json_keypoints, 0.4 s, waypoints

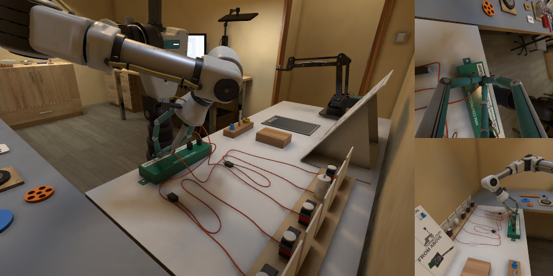R 364 -293 68, -56 -20 -80, -67 68 30, 8, tips 0 -13 198, 4 2 197, -11 9 199. Camera 822 -641 358, -58 71 -40, 77 64 1
{"arm": {"points": [431.6, -268.9, 164.6, 373.2, -302.5, 64.3, 354.7, -283.6, 72.6], "thumb": [0.0, -12.8, 198.2], "index": [3.5, 1.9, 197.1], "middle": [-11.0, 8.5, 198.5]}}

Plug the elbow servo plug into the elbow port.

{"arm": {"points": [425.8, -275.2, 176.0, 372.9, -304.2, 71.6, 356.0, -290.0, 78.8], "thumb": [0.0, 2.7, 192.7], "index": [-7.6, -4.6, 192.7], "middle": [6.4, -9.1, 189.7]}}
